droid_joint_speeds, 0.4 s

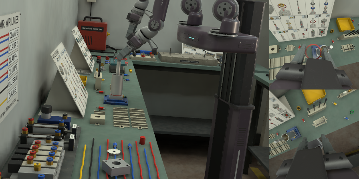R joints 27 -2 40 121 -2 6 1, 336 -329 313, 23 -12 -97, -45 -89 0, 50. L joints -33 24 46 101 3 -34 -1, 443 -51 245, 58 -34 -74, -51 -86 0, 57. Torso joints 933. Base. Camera 927 1858 543, -28 -93 -22, -96 26 9

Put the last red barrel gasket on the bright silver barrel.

[0.00, 0.00, 0.00, 0.00, 0.00, 0.00, 0.00, 0.47, -0.30, 0.23, -0.11, -0.29, -0.04, 0.16, -0.01, 0.50, 0.000, 0.000, 0.000, 0.000]
